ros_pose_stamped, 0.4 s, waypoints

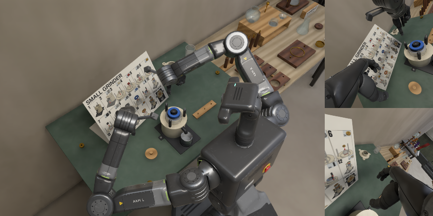R 485 -76 996, 0 0 -100, 41 -91 0, 65, tips 15 7 125, 24 87 126, 7 87 125, -10 40 66, -21 39 60. L 410 222 1052, 0 0 -100, -86 50 0, 68, tips 15 -5 124, 24 -88 125, 6 -88 125, -10 -40 66, -21 -39 60. Base. Camera -160 529 2078, 44 -37 -82, -65 -76 -1
right_pose: {position: {x: 0.4852, y: -0.0762, z: 0.9960}, orientation: {x: -0.978, y: -0.209, z: 0.001, w: 0.001}}
right_gripper: {position: 0.0647}
right_thumb: {thumb_x: 0.0151, thumb_y: 0.0068, thumb_z: 0.1246}
right_index: {index_x: 0.0238, index_y: 0.0865, index_z: 0.1255}
right_middle: {middle_x: 0.0066, middle_y: 0.0866, middle_z: 0.1252}
right_ring: {ring_x: -0.0096, ring_y: 0.0403, ring_z: 0.0663}
right_little: {little_x: -0.0212, little_y: 0.0392, little_z: 0.0595}
left_pose: {position: {x: 0.4095, y: 0.2220, z: 1.0516}, orientation: {x: 0.498, y: -0.867, z: 0.000, w: 0.002}}
left_gripper: {position: 0.0680}
left_thumb: {thumb_x: 0.0151, thumb_y: -0.0050, thumb_z: 0.1245}
left_index: {index_x: 0.0243, index_y: -0.0879, index_z: 0.1251}
left_middle: {middle_x: 0.0063, middle_y: -0.0882, middle_z: 0.1251}
left_ring: {ring_x: -0.0098, ring_y: -0.0401, ring_z: 0.0663}
left_little: {little_x: -0.0212, little_y: -0.0388, little_z: 0.0597}
base: {forward: 0.0000, left: 0.0000, turn_left: 0.000}

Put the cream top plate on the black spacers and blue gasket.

right_pose: {position: {x: 0.5989, y: -0.1761, z: 0.9399}, orientation: {x: -0.922, y: -0.386, z: -0.001, w: -0.001}}
right_gripper: {position: 0.0645}
right_thumb: {thumb_x: 0.0152, thumb_y: 0.0061, thumb_z: 0.1242}
right_index: {index_x: 0.0235, index_y: 0.0870, index_z: 0.1255}
right_middle: {middle_x: 0.0066, middle_y: 0.0868, middle_z: 0.1252}
right_ring: {ring_x: -0.0101, ring_y: 0.0403, ring_z: 0.0661}
right_little: {little_x: -0.0207, little_y: 0.0392, little_z: 0.0596}
left_pose: {position: {x: 0.4090, y: 0.2224, z: 1.0515}, orientation: {x: 0.499, y: -0.867, z: 0.000, w: 0.002}}
left_gripper: {position: 0.0681}
left_thumb: {thumb_x: 0.0149, thumb_y: -0.0052, thumb_z: 0.1245}
left_index: {index_x: 0.0242, index_y: -0.0881, index_z: 0.1251}
left_middle: {middle_x: 0.0063, middle_y: -0.0884, middle_z: 0.1251}
left_ring: {ring_x: -0.0099, ring_y: -0.0402, ring_z: 0.0657}
left_little: {little_x: -0.0209, little_y: -0.0387, little_z: 0.0598}
base: {forward: 0.0001, left: 0.0001, turn_left: 0.000}
